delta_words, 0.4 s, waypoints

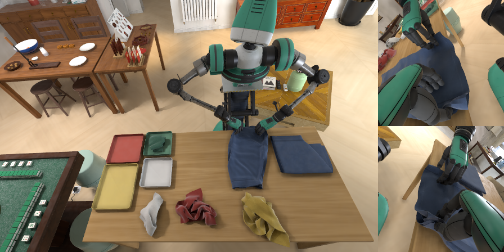R 232 1066 770, 9 100 -3, 96 -9 -27, 1, tips 14 39 124, 21 53 126, 4 57 124, -12 48 122, -28 50 109. L 412 1084 767, -7 100 -1, 98 7 20, 47, tips 15 -16 124, 21 -78 125, 4 -77 125, -12 -78 122, -28 -80 109. Base. Camera 1108, -7 79 61, 100 9 0

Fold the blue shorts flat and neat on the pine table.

R up 1 away 1 tipaway 0 close 1t506532483i498477490m500492497r500499500l500500500 L down 8 open 1t500500500i500500500m499499500r500500500l500501500 B500500500
